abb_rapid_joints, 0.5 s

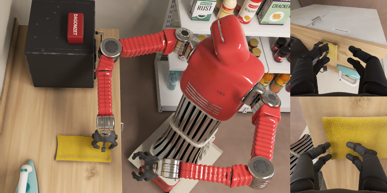R joints 98 35 -109 84 -84 75 -85, 572 -211 936, -1 0 -100, 67 -74 0, 40, tips 18 -28 147, 18 28 147, -18 28 147, -18 -28 146. L joints 103 28 -105 87 -62 49 98, 575 -5 1041, 8 -57 -82, 68 64 -37, 51, tips 18 33 147, 18 -33 146, -18 -33 147, -18 33 147. Torso joints 466. Camera 1056 229 2513, -45 -26 -86, -66 74 12
T_ROB_R: MoveAbsJ [98.2,35.3,-108.8,84.4,-83.6,75.4,-84.6], vmax, fine, tool0;
T_ROB_R: g_MoveTo 39.8;
T_ROB_R: Set_thumb [18.4,-28.0,146.8];
T_ROB_R: Set_index [18.4,27.8,146.8];
T_ROB_R: Set_middle [-18.4,28.5,146.6];
T_ROB_R: Set_ring [-18.4,-28.1,146.5];
T_ROB_L: MoveAbsJ [103.2,28.1,-105.5,87.3,-61.8,49.3,97.6], vmax, fine, tool0;
T_ROB_L: g_MoveTo 50.7;
T_ROB_L: Set_thumb [18.3,33.2,147.1];
T_ROB_L: Set_index [18.4,-33.5,146.5];
T_ROB_L: Set_middle [-18.4,-32.7,146.8];
T_ROB_L: Set_ring [-18.4,32.8,146.7];
Set_torso [465.8];

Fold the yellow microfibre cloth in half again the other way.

T_ROB_R: MoveAbsJ [97.2,34.3,-110.8,83.6,-83.8,72.6,-84.6], vmax, fine, tool0;
T_ROB_R: g_MoveTo 39.9;
T_ROB_R: Set_thumb [18.4,-28.1,146.7];
T_ROB_R: Set_index [18.4,27.9,146.7];
T_ROB_R: Set_middle [-18.4,28.9,146.6];
T_ROB_R: Set_ring [-18.4,-27.8,146.4];
T_ROB_L: MoveAbsJ [103.0,27.8,-105.4,86.9,-61.6,49.5,97.4], vmax, fine, tool0;
T_ROB_L: g_MoveTo 50.8;
T_ROB_L: Set_thumb [18.4,33.8,146.3];
T_ROB_L: Set_index [18.4,-33.2,146.4];
T_ROB_L: Set_middle [-18.4,-33.5,146.7];
T_ROB_L: Set_ring [-18.4,32.6,146.3];
